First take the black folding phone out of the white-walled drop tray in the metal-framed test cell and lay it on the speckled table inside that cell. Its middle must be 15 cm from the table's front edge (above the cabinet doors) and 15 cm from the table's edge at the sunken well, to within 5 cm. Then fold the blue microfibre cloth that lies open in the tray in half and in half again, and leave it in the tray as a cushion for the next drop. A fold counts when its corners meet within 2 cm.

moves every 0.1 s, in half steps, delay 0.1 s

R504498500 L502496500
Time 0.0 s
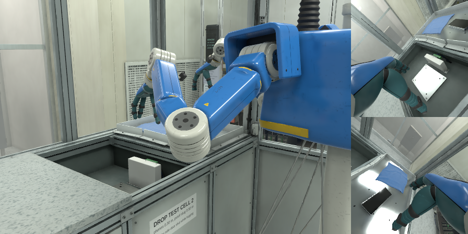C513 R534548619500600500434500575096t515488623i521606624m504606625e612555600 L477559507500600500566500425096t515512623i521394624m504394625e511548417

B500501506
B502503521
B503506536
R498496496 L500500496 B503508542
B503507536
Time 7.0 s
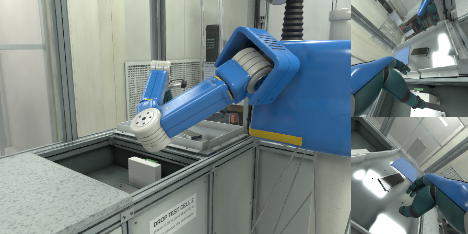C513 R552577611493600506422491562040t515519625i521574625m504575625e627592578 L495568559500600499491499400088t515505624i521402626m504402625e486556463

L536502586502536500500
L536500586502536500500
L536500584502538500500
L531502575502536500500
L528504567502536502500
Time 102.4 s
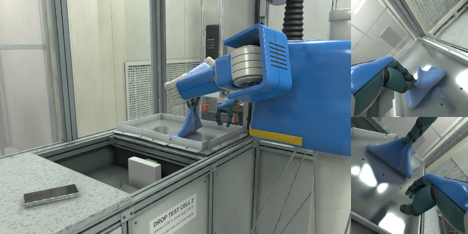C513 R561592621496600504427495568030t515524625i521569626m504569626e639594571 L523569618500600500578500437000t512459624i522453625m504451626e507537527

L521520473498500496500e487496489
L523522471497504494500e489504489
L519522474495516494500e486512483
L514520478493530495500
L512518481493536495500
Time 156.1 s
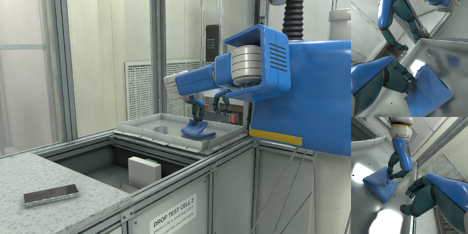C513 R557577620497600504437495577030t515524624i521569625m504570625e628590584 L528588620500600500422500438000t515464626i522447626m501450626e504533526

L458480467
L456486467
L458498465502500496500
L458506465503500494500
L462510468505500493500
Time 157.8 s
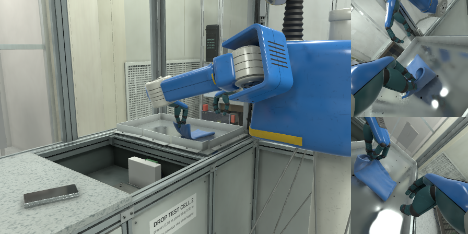C513 R557577620497600504437495577030t515524624i521569625m504570625e628590584 L507589605505600504422506438000t515464626i522447626m501450626e490537509

L478520480502500498500
L482520484
L486518487
L491512491
L495506493
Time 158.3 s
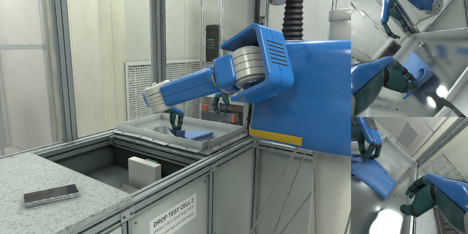C513 R557577619497600504437495577030t515524624i521569625m504570625e628590584 L502595601506600505422507438000t515464626i522447626m501450626e490540506

hold
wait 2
Lt504464483i497523489m503510494
Lt502481492i499508496m503501497
Lt500502498i499490500m502488500
Lt500510499i499486500m501486500
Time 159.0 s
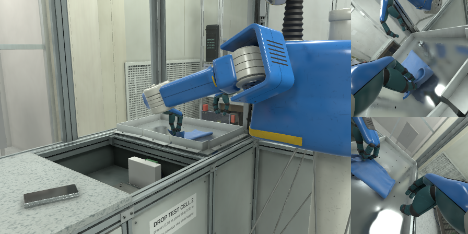C513 R557577619497600504437495577030t515524624i521569625m504570625e628590584 L502596601506600504422507438002t515463625i522445627m502447625e490541506

Lt500512499i499485499m502485500
Li500491499
Lt500503500i500498499m501497500
Li500502500
hold
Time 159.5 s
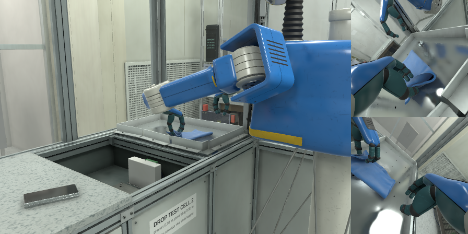C513 R557577619497600504437495577030t515524624i521569625m504570625e628590584 L502596601506600504422507438029t515475624i521431625m505431625e490541506

Lm500501500
hold
hold
L500486498500496502500e494486499
L498466496498492504500
L500452504496484504500
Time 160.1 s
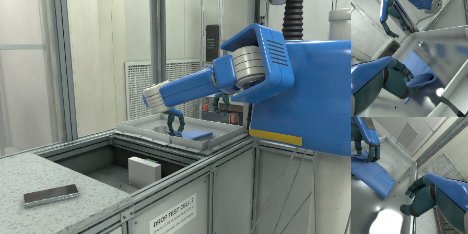C513 R557577620497600504437495577030t515524624i521569625m504570625e628590584 L502595601505600504422507437027t515474624i521433626m504432625e489540506

L513454523494474505500
L520466538494472505500
L527482545496474504500
L525494539498478502500
L520496532498484502500
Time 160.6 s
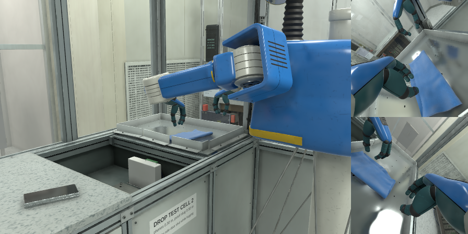C513 R557577619497600504437495577030t515524624i521569625m504570625e628590584 L504587608501600501437501423027t515474624i521433626m504432625e489533509

L510496519500490502500
hold
hold
hold
R486504500498500498500 L500498498500500500500
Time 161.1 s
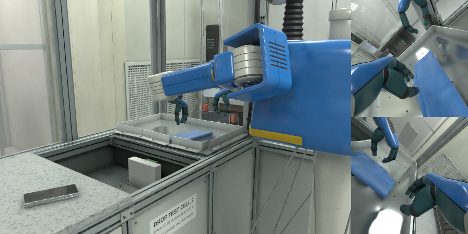C513 R557577620497600504437495577030t515524624i521569625m504570625e628590584 L507587613500600500443500418027t515474624i521433626m504432625e491532512

R472514501496498496500
R466518504493496495500
R464518504493494495500
R464518504493494495500 L502496496
R466518502495494494500
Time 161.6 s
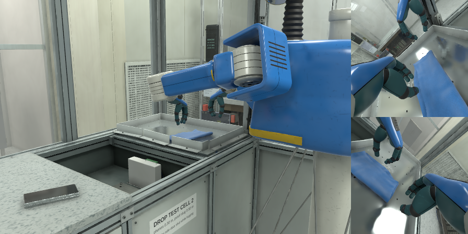C513 R551581620501600500435501576030t515524624i521569625m504570625e624589585 L507587613500600500443500418027t515474624i521433626m504432625e491532513

R466518502495496494500
R466518504494496497500
R464518504493496495500
R466518504493494495500
R466520502493494495500
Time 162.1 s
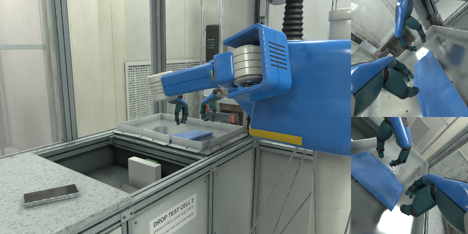C513 R542586622506600494432508573030t515524624i521569625m504570625e617588587 L507587613500600500443500418027t515474624i521433626m504432625e491532512

R466520502496496496500
R468522500496498496500
R472524499496498496500
R479530496498500496500
R486530498498500498500
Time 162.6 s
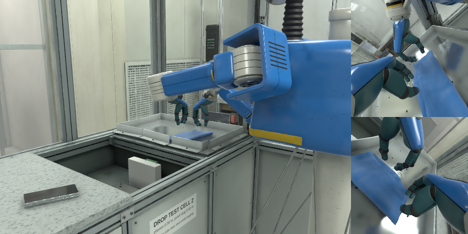C513 R533594622511599488430516569030t515524624i521569625m504570625e610586588 L507587613500600500443500418027t515474624i521433626m504432625e491532512

R498526504
R511520511500500500500
R520510516
R520502520
R518496518
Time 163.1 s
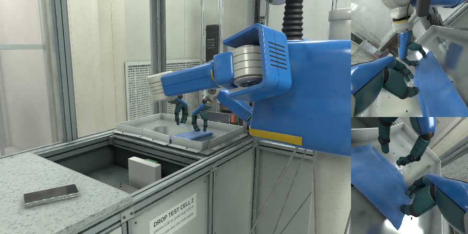C513 R534600625512599488430517569030t515524624i521569625m504569625e614587587 L507587613500600500443500418027t515474624i521433626m504432625e491532512

R514496513
R509498507
hold
hold
hold
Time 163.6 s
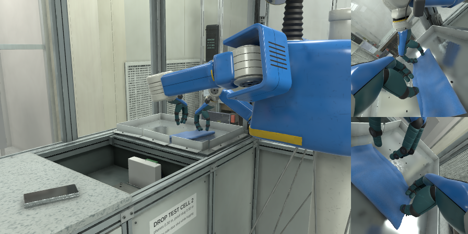C513 R536600628512599488430517569030t515524624i521569625m504569625e615587588 L507587613500600500443500418027t515474624i521433626m504432625e491532512

L498514514
L498532532
L499540542
L497540541
L497536529
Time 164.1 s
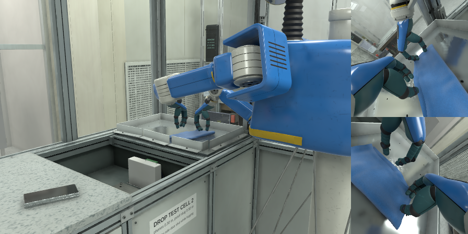C513 R536600628512599488430517569030t515524624i521569625m504569625e615587588 L506594620500600500443500418027t515474624i521433626m504432625e498534519

L500530516
L501522506
R500496496 L500516500
L500508498
hold
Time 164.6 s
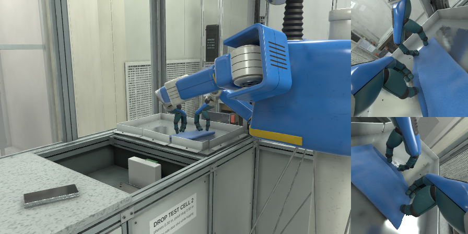C513 R536600628512599488430517569030t515524624i521569625m504569625e615587588 L506601623500600500443500418027t515474624i521433626m504432625e507537526

hold
hold
R500492498 L502498496
R498488496 L503500494
R487488491
R478494486 L501500494
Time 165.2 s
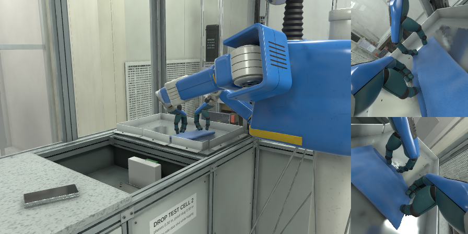C513 R536599627512599488430517569030t515524624i521569625m504569625e614587588 L506602623500600500443500418027t515474624i521433626m504432625e507537526

R483502490
R493508495 L502500496
hold
hold
R500498498
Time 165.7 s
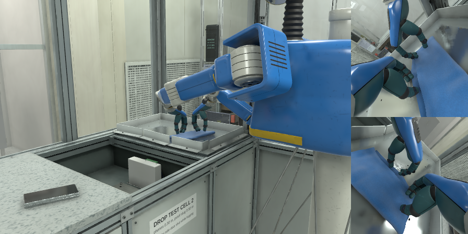C513 R533600626512599488430517569030t515524624i521569625m504569625e612586588 L506602623500600500443500418026t515474624i521433626m504432625e506538526

Li501500500
hold
R504498500 L502500496
R506498501 L502502496i500499500
R507498505
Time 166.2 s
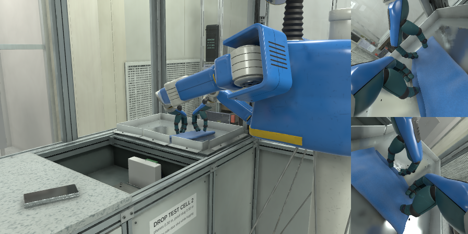C513 R533600626512599488430517569030t515524624i521569625m504569625e613587588 L507602623500600500443500418026t515474624i522433625m504432625e506538526

R507498505
R509498507
R511498509
R511498507
R509498505
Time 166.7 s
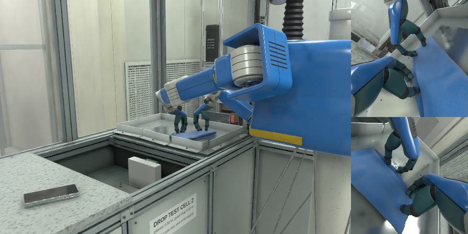C513 R536600628512599488430517569030t515524624i521569625m504569625e614587588 L507602623500600500443500418026t515474624i521433625m504432625e506538526

hold
Ri500501501 Li499499500
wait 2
R502498500
R504498502
R506498503i500500499
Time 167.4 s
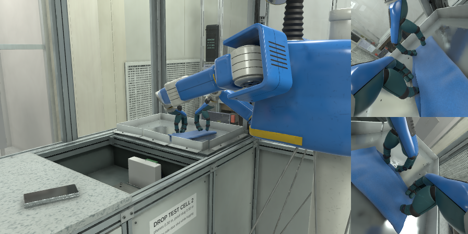C513 R537600629512599488430517569031t515524624i521570626m504569625e615587589 L507602623500600500443500418026t515474624i521433625m504432625e506538526

R504498504
R502498502 Li501499501
Rm499500499
hold
hold
R502474498 L502480498500502500500t500508501i500490500m500493500
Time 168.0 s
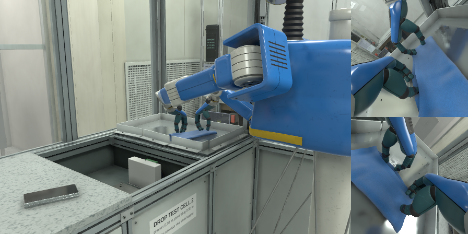C513 R537600630512599488430517569030t515524624i521569625m503569624e616586589 L507602623500600500443500418026t515474624i521433626m504432625e506538526

R504450498 L501460494500506500500t500510501i500489500
R521430488506502503500m501500501 L502446480500512498500t500508500e470476483
R541422473511506507500 L501448460500520498500t500502500i500500499
R566428460515510512500 L503464437502528498500i500503500
R579438455518512516500 L506480427504532498500t500498500
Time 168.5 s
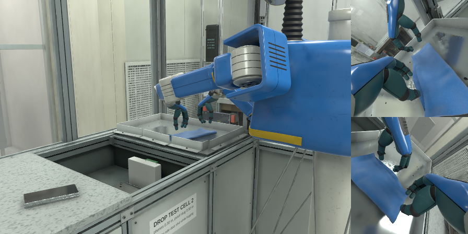C513 R541588628509599491431512571031t515524624i521570625m504569625e616586591 L507593620500600500437500423043t515482625i521423625m504426625e500534522

R575450455518512516500 L504492431502530498500i500501500
R558462465514510513500 L502494445500524498500
R532480480 L501498470500514498500
R511492493 L501498488
R502498498500500500500
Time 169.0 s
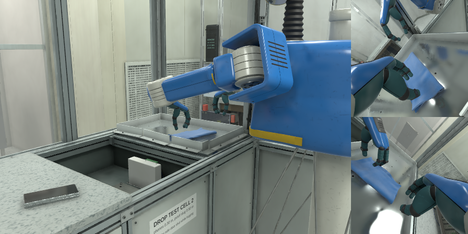C513 R557577619497600504437495578030t515524624i521570625m504569625e628590584 L507591605502600502421502439040t515481625i521426625m504426625e492537511

hold
hold
hold
hold
L502512500
